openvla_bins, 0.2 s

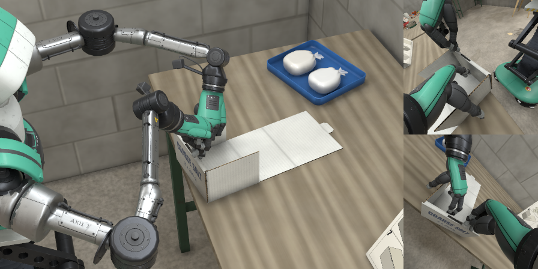R -14 40 1650, 5 75 66, 90 -32 29, 0, tips 15 60 117, 23 46 123, 5 39 119, -10 43 57, -22 42 52. L -14 11 1778, -26 71 66, -7 -70 72, 96, tips 15 11 123, 24 -105 125, 6 -105 125, -10 -40 66, -21 -39 59. Base. Camera 1253, -5 -75 -66

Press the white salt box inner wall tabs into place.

132 132 126 128 128 128 0 127 125 132 129 131 130 128 129 129 128 128 128 128 128 128 128 128 128 128 128 128 254 128 128 128 128 128 128 128 128 128 128 128 128 128 128 128 128 128 128
